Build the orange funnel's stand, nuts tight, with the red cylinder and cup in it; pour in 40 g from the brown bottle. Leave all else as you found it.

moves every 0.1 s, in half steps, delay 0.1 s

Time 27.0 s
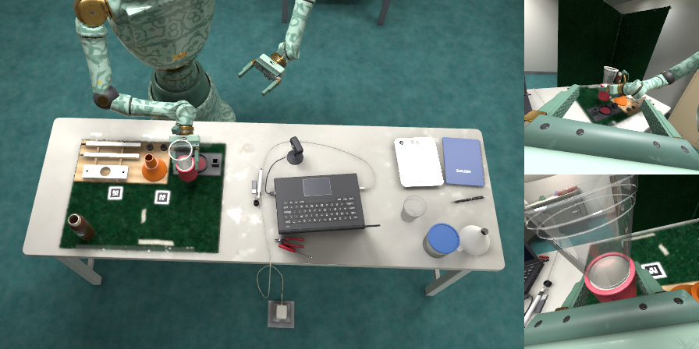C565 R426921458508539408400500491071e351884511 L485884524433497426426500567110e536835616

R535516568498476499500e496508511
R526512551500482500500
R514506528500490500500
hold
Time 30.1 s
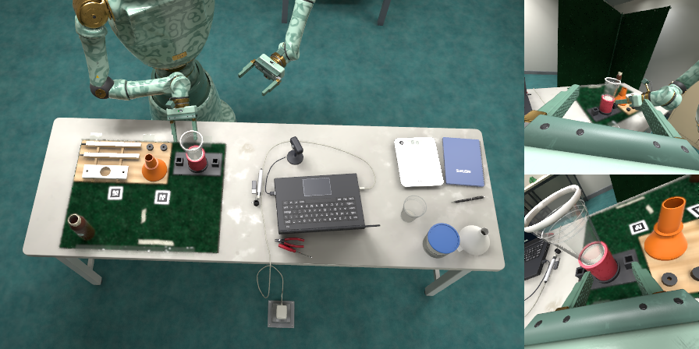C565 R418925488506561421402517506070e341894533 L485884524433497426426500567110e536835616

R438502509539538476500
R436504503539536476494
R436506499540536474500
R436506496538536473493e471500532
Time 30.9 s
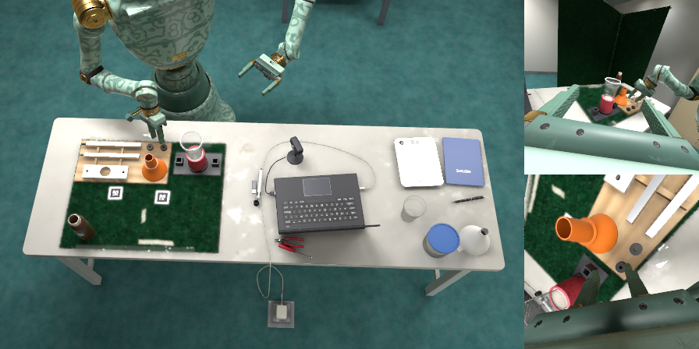C565 R390927489507594466434530569044e327894547 L485884524433497426426500567110e536835616

R430512481534534468500
R427512479534536468500
R425512478534536468500
R427512479531538469500
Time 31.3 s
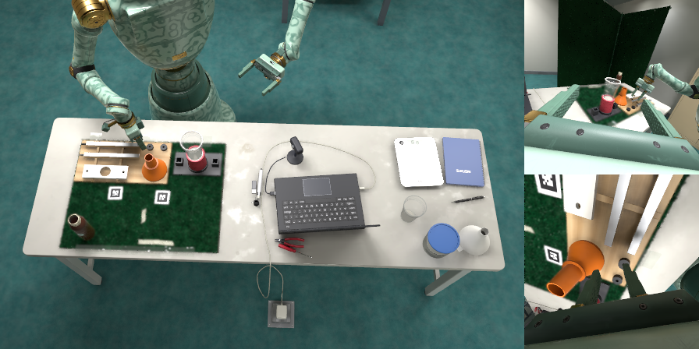C565 R374930485524596488463521591040e317891549 L485884524433497426426500567110e536836616

R424514480529540468500
R424514480527538469500
R435510484521532475500e483492509
R451508489514526483500
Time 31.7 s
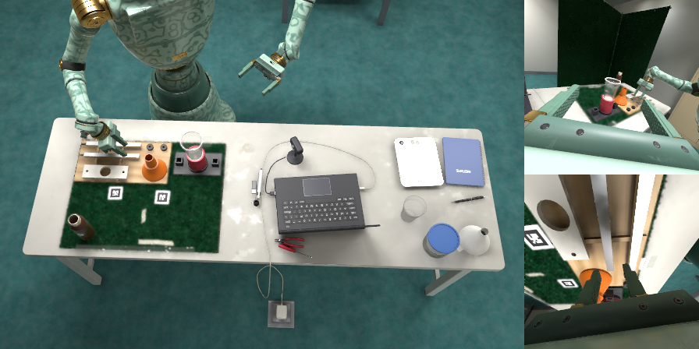C565 R357933480545589498495505600040e311887551 L485884524433497426426500567110e536836616

R475506495508514491500
hold
R500500500
hold
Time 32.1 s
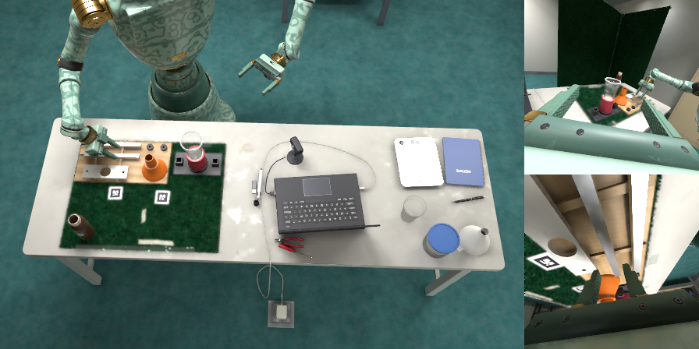C565 R353934479550586498504500600040e311887552 L485884524433497426426500567110e536836616

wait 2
R499500502
R499502502
hold
R500500500
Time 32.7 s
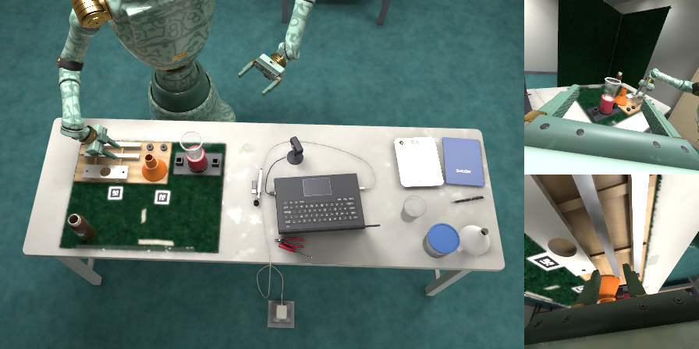C565 R353934479550587498504500600040e311887552 L485884524433497426426500567110e536836616

hold
hold
R508510502500498500497
R516524504500498500491
R523536504500498500500
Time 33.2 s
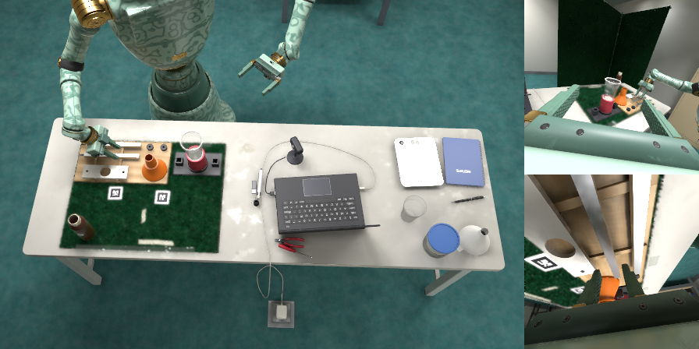C565 R355937480550587499503500600031e312888552 L485884524433497426426500567110e536836616

R527542501500498500500
R522536501
R513524501
R508512502
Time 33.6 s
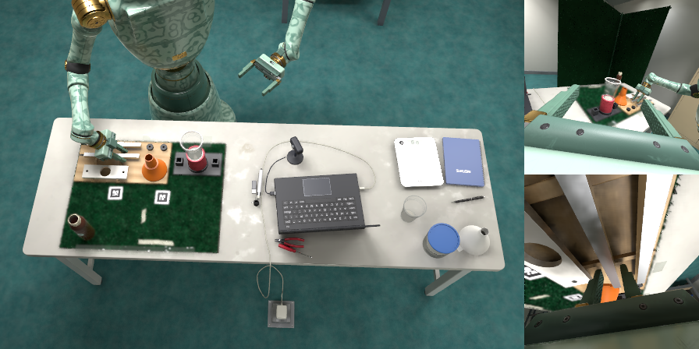C565 R359944480550587499501500600031e317890551 L485884524433497426426500567110e536836616

hold
hold
R498500499500500500469
Re506502501
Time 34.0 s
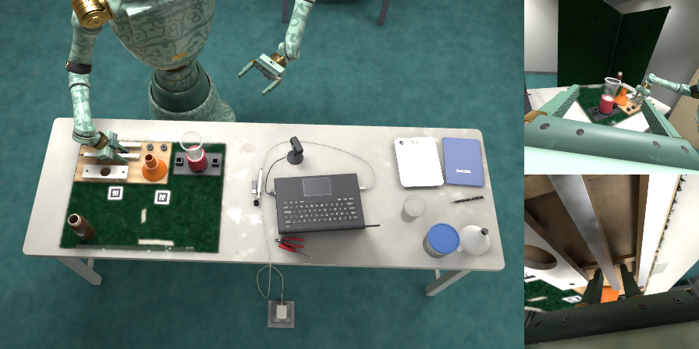C565 R360945480550587499502500600019e318891551 L485884524433497426426500567110e536836616

hold
hold
hold
hold
R500482500
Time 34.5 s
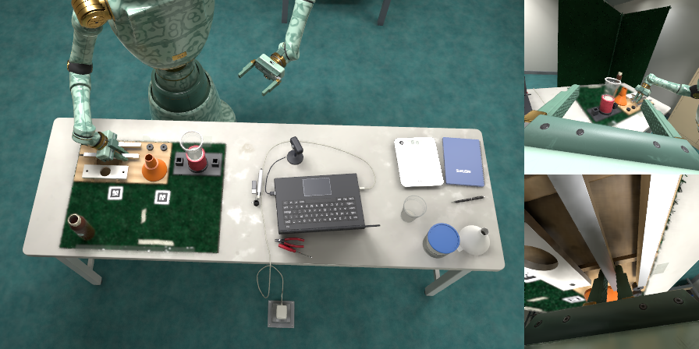C565 R360945480550587499502500600016e319891551 L485884524433497426426500567110e536836616

R503464502497498501500
R519452504488488509500
R538446505478478515500
R555452508470472520500e513506505
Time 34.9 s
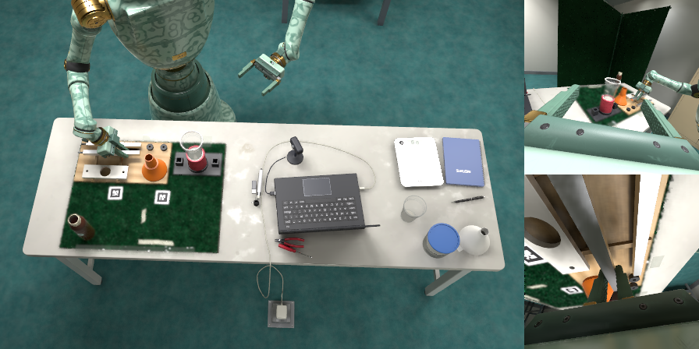C565 R364936480545589495493509599016e316890552 L485884524433497426426500567110e536836616

R567466515466468524500e528514507
R576474520465466529500e537516504
R580478524467466530500
R586484527469468531500
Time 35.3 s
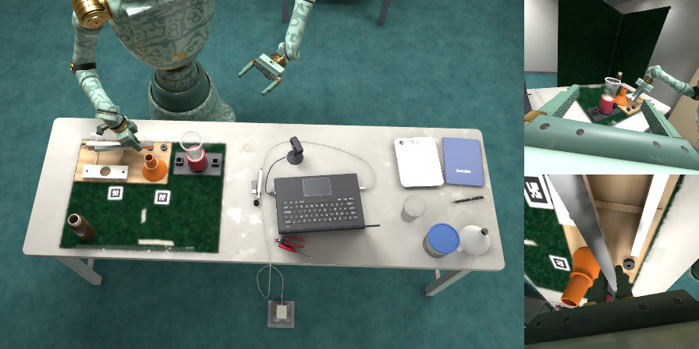C565 R378930483530594483468527591016e321892553 L485884524433497426426500567110e536836616

R588486531468470532500
R590488532468470532500
R593490531470472533500
R594494530469474535500
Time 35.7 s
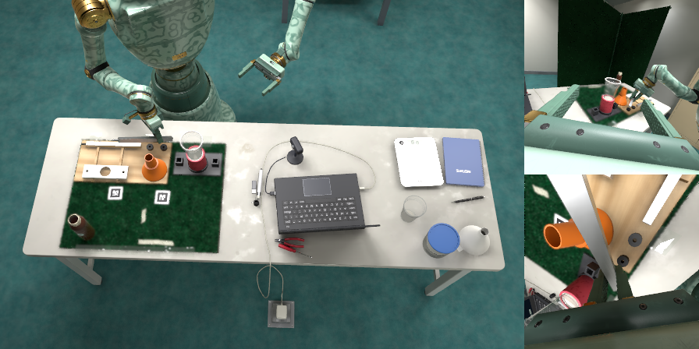C565 R397928490513593465440535572016e334896552 L485884524433497426426500567110e536835616

R594494528469474535500e573506484
R596496524467474534500e574502475
R598496518467472534500e581496474
R597496506467472534500e585490472
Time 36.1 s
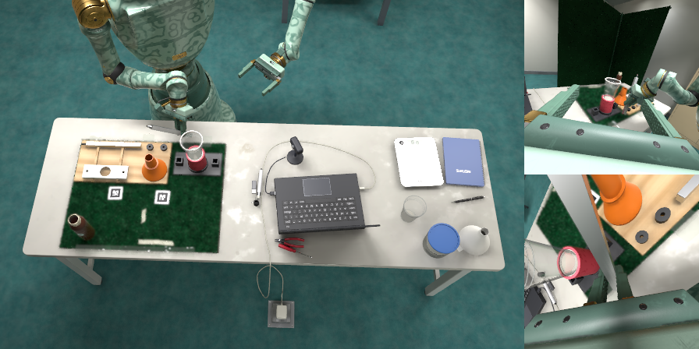C565 R419927495497582444418530549015e351898549 L485884524433497426426500567110e536835616

R597496495467472534500e585484463
R593496477468472532500e580476451
R584496453469470531500e572468442
R564496426474472526500e553462431
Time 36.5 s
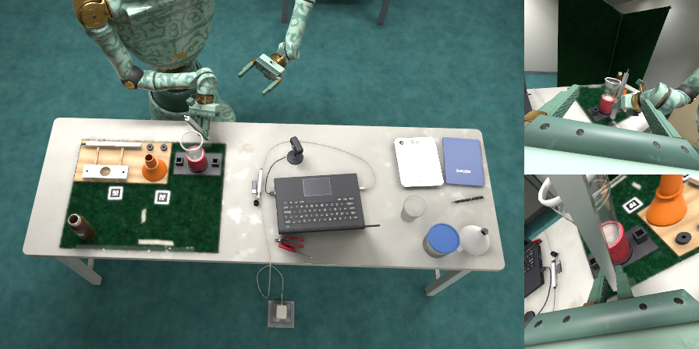C565 R442925490492560421403513520015e374892538 L485884524433497426426500567110e536835616

R544496413481474521500e532462426
R526496421488480516500e517470436
R513498436494486510500
R503500465
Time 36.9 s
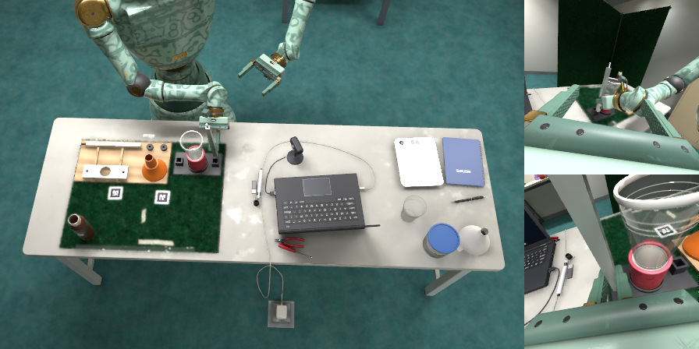C565 R449924472496550413400501505015e380885524 L485884524433497426426500567110e536836616

R499500490502498501500
hold
hold
hold
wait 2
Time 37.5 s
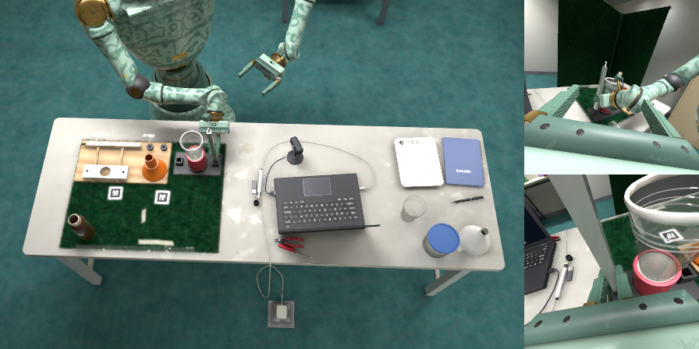C565 R449924471497550414400500504015e379885523 L485884524433497426426500567110e536836616

R497498501
hold
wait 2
R499506497498498503500
R497512494497496505500
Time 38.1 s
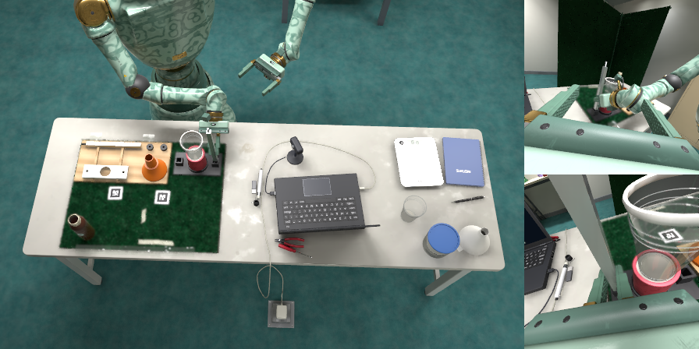C565 R449925471497550414400500504015e379885523 L485884524433497426426500567110e536836616

R498516495
R498520499500498500500
R499526502
R499530502
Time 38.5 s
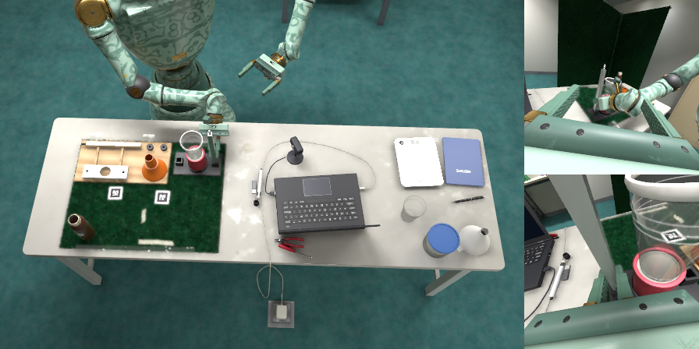C565 R448929470498549413400498502015e380885523 L485884524433497426426500567110e536836616

R499526502
R499516502
hold
hold
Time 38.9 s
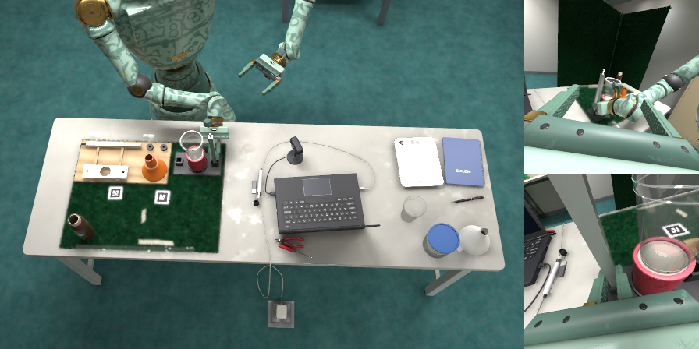C565 R448933470497549413400498502015e381884524 L485883524433497426426500567110e536835616

hold
R499506502503500499513
hold
hold
hold
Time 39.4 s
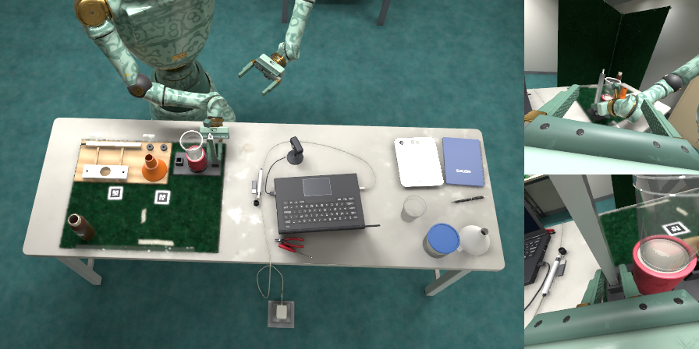C565 R448934470498550413400498502028e381885524 L485884524433497426426500567110e536836616

R498490515
R500474541
R489468560506506494500e480520528
R467472566514516483500e464528535
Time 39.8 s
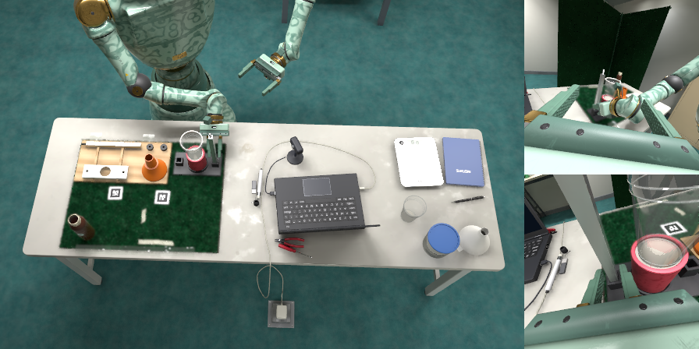C565 R448930476498551414400499502028e378887528 L485884524433497426426500567110e536835616

R446480559524526474503e452534544
R430490543529534468500e445534549
R421498534530538467500e441530552
R415502525532538468500e438524553
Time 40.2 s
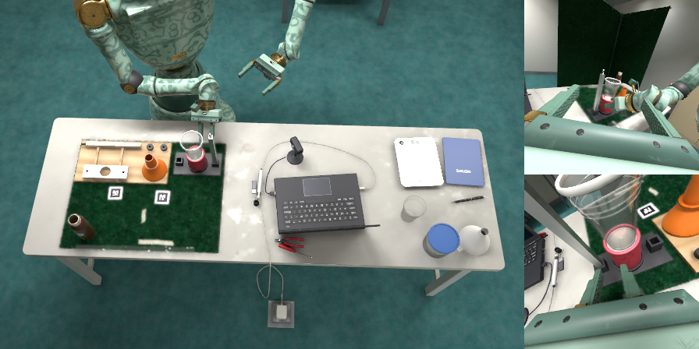C565 R436927488494567426404517523031e366894538 L485884524433497426426500567110e536836616

R410504521532538468500e437520552
R407508514532538468500e435516551
R402510507532540468504e435510551
R400510503532540468500e437504547
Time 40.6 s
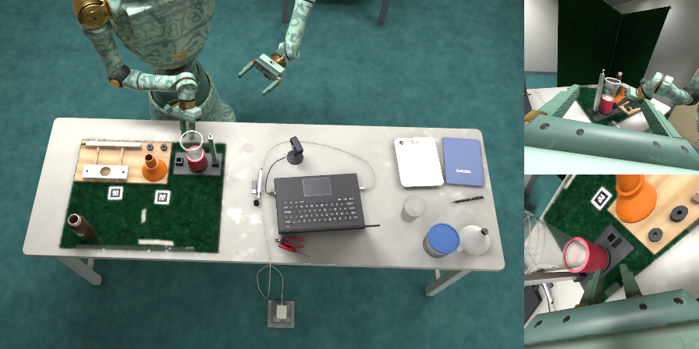C565 R417929493496584447421530554031e351898549 L485884524433497426426500567110e536835616

R396512501534538468500e436500544
R394512498534536468500e438496541
R395512496534536468500e441492536
R397510495535536467500e444490530
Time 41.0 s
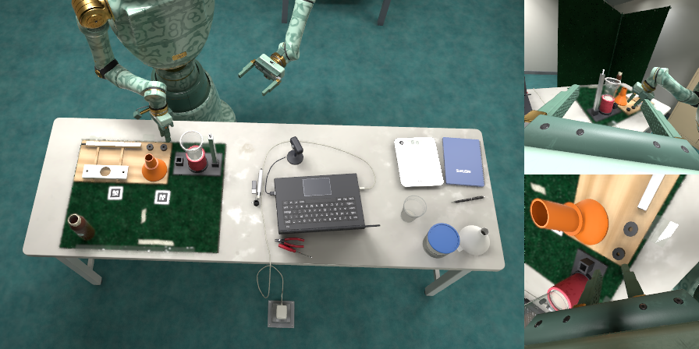C565 R394931493507595470449529581035e337897558 L485884524433497426426500567110e536835616

R397508495533534466503e442486525
R397508495531534465500
R397506495529534464500
R398502498529534464500
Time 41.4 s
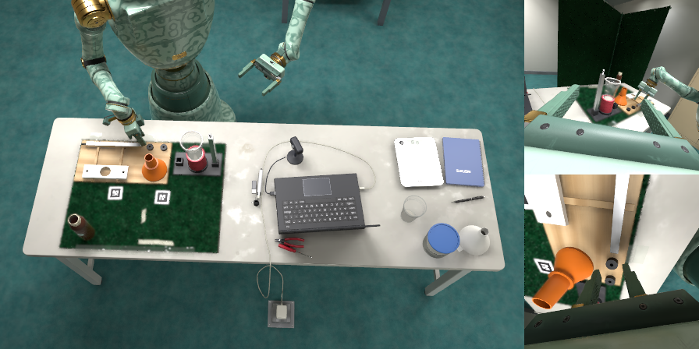C565 R372933492528595490479516596038e324893563 L485884524433497426426500567110e536835616

R411500498526530466500
R430498498518524471500
R455498498513516482500e481492505
R482500499e496498503
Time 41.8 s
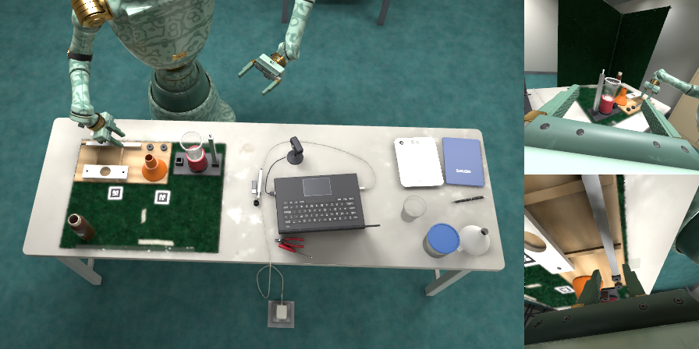C565 R354933492549587498502501600038e316889565 L485884524433497426426500567110e536835616

hold
R500500500500500500500
hold
hold
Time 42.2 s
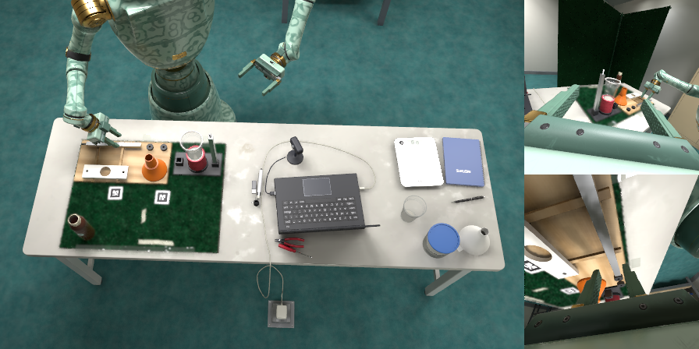C565 R353933492550587498504500600038e316889565 L485884524433497426426500567110e536835616

R508512502500498500500
R516526504500496500492
R523540504
R526546503499498502500
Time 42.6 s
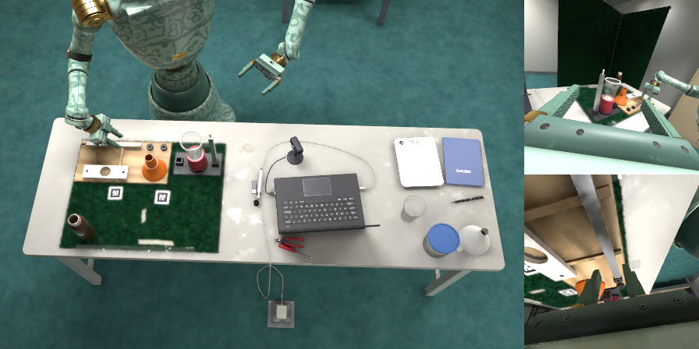C565 R356937492550586499502500600030e319891565 L485884524433497426426500567110e536835616

R522540501
R515528502e527512501
R508514502
hold
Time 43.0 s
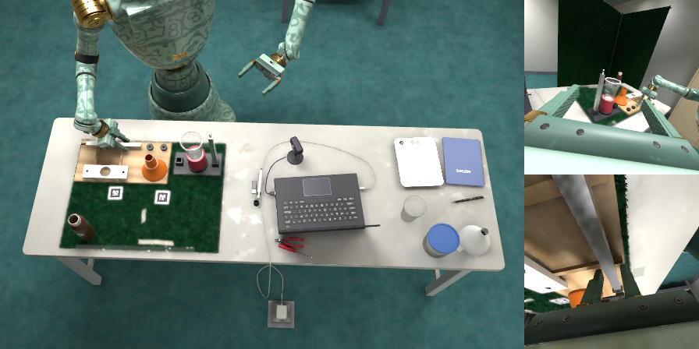C565 R360945493550587499501500600030e324893565 L485884524433497426426500567110e536836616

hold
R500498500500500500470
hold
hold
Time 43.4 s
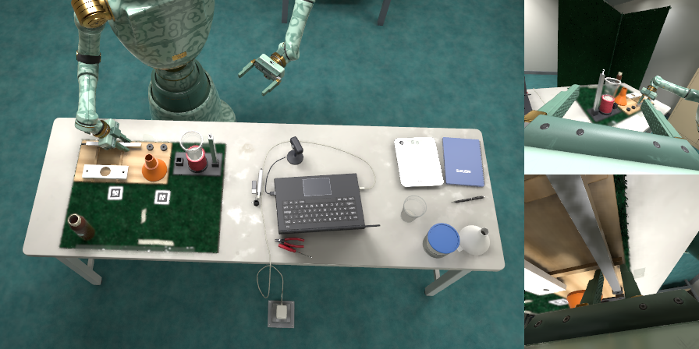C565 R360945493550587499501500600016e324893565 L485884524433497426426500567110e536835616

hold
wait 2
R500482500
R500466500497498501500
R505456496490490510500
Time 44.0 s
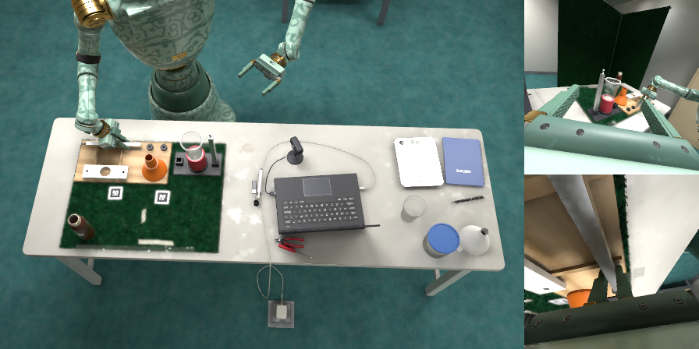C565 R360943492550587499501500600015e323893565 L485884524433497426426500567110e536836616

R514452492479480520500
R521462487471472527500e508504498
R527474485467468530500
R533480486466468532500
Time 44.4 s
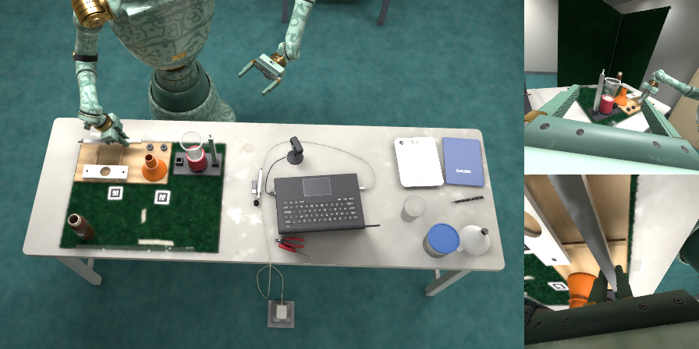C565 R363934490536593490483517597015e323893564 L485884524433497426426500567110e536836616

R537482487467468534500
R542482487467466534500
R545482486468466532500
R549482486470466533500
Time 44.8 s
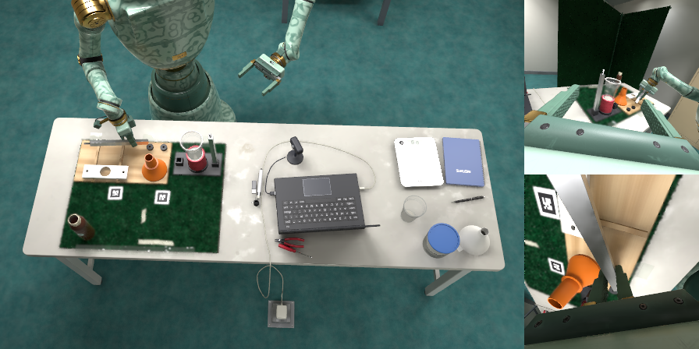C565 R372931487516595473453531582015e327894562 L485884524433497426426500567110e536836616

R553484486469466535500
R557486484469466535500
R557486484469468535500e517504461
R560486483469468535500e518502455
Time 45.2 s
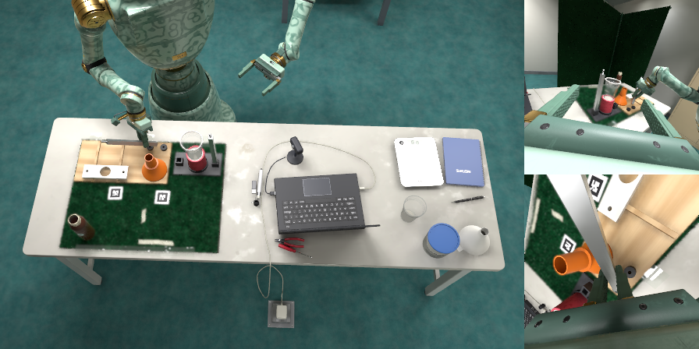C565 R384927483500588453425531559015e332896555 L485884524433497426426500567110e536835616

R564490481467468534500e524502454
R566492480467468534500e526502453
R567492478467468534500e527500451
R567492475465468533500e527496448
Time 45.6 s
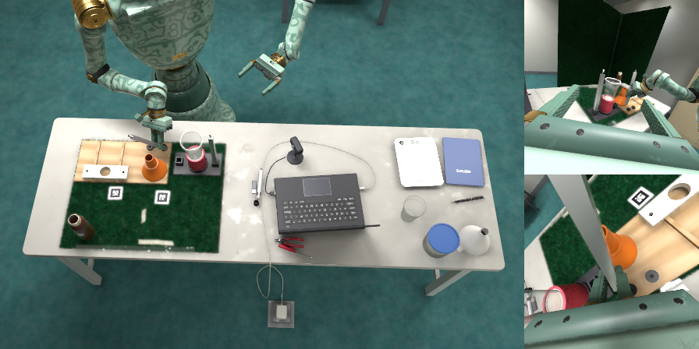C565 R398925479492573432407519531015e338896544 L485884524433497426426500567110e536836616

R565496474465468531500
R554498478471472523500
R539498483480478516500
R521498491491488509500
